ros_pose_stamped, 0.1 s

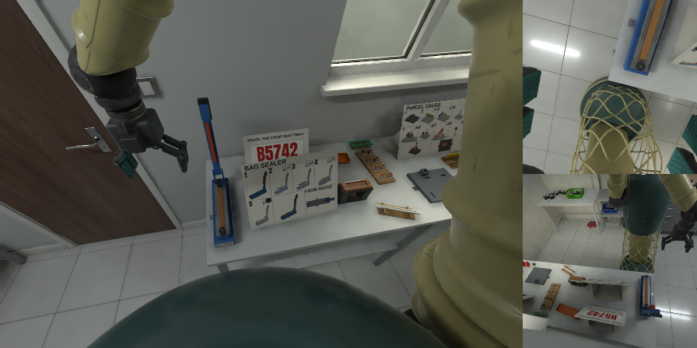R 497 192 479, 0 0 -100, 2 -100 0, 112. Base. Head -8 49. Camera 128 -12 846, 65 -9 -76, -13 -99 0
pose: {position: {x: 0.4967, y: 0.1924, z: 0.4792}, orientation: {x: 1.000, y: 0.008, z: -0.001, w: 0.001}}
gripper: {position: 0.1118}
base: {forward: 0.0000, left: 0.0000, turn_left: 0.000}
head: {pan: -0.132, tilt: 0.856}

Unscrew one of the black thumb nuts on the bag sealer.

pose: {position: {x: 0.4973, y: 0.1731, z: 0.4271}, orientation: {x: 1.000, y: 0.012, z: -0.001, w: 0.001}}
gripper: {position: 0.0758}
base: {forward: 0.0002, left: 0.0000, turn_left: 0.000}
head: {pan: -0.134, tilt: 0.854}
